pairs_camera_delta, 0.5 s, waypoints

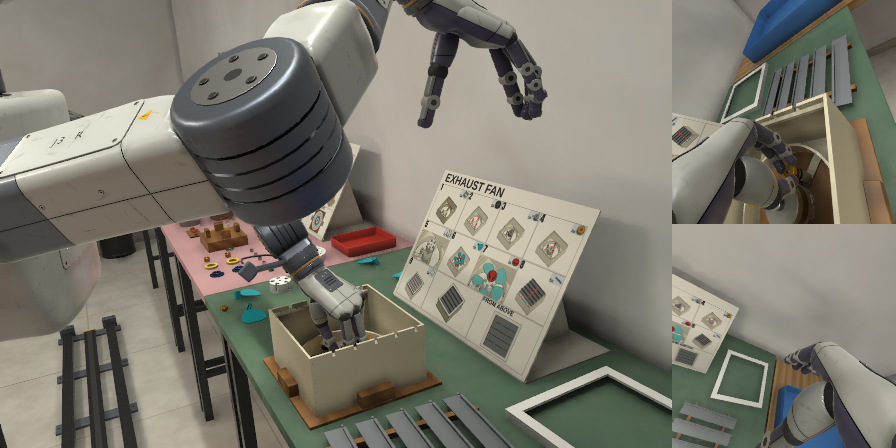R 160 -129 669, 8 95 29, 98 -13 14, 96, tips 15 -12 123, 21 106 124, 4 106 125, -13 107 122, -28 104 102. L 9 209 957, 15 93 32, -77 -9 63, 8, tips 16 -35 124, 24 -59 125, 6 -58 124, -9 -41 57, -21 -41 52. Base. Camera 1346, -8 -95 -29

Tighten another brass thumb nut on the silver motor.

R: position x=+0 y=+0 z=+0 thumb thumb_x=+0 thumb_y=+0 thumb_z=+0 | L: position x=+0 y=+0 z=-1 rotation rx=+8.3 ry=+41.3 rz=+5.7 grip=-8 thumb thumb_x=-1 thumb_y=-13 thumb_z=-4 index index_x=-2 index_y=+8 index_z=-3 middle middle_x=+0 middle_y=+5 middle_z=-2 ring ring_x=-1 ring_y=-2 ring_z=-2 little little_x=+0 little_y=-1 little_z=-2 | base forward=+0 left=+0 turn_left=+0.0
